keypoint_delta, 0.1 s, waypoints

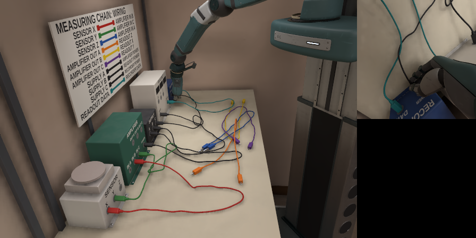R -52 520 1366, -12 66 74, -14 73 -67, 5, tips 14 37 124, 24 55 125, 4 59 126. Base. Camera 567, -4 44 90, 100 9 0

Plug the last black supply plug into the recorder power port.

R487498504497504497499496503t507537481i495480491m501480489 B500500500
